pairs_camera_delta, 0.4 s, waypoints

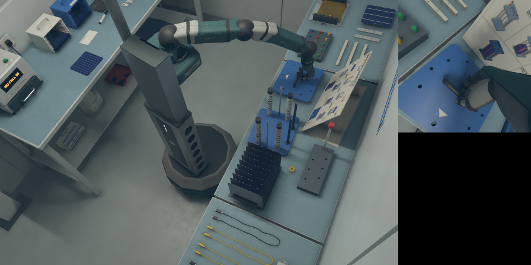R 556 -317 1853, -40 21 89, 79 57 22, 8, tips 15 35 124, 23 58 125, 7 58 126. Base. Camera 1564, -16 -51 -85

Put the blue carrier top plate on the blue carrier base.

position x=-50 y=-42 z=-142 rotation rx=-0.5 ry=-2.2 rz=-3.1 grip=-8 thumb thumb_x=+2 thumb_y=+22 thumb_z=-9 index index_x=-2 index_y=-11 index_z=-4 middle middle_x=-1 middle_y=-13 middle_z=-6 | base forward=+0 left=+0 turn_left=+0.0
